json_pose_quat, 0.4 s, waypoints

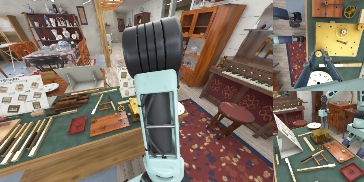R 416 -161 119, 0 0 -100, 97 24 0, 25. Base. Camera 2 103 603, 76 -30 -58, -37 -93 0
{"arm": {"position": [0.416, -0.161, 0.119], "rotation": [0.001, -0.617, -0.787, -0.001], "gripper": 0.025}, "base": [0.000, 0.000, 0.000]}

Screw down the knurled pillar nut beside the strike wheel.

{"arm": {"rotation": [0.001, -0.709, -0.705, -0.001], "gripper": 0.000}}
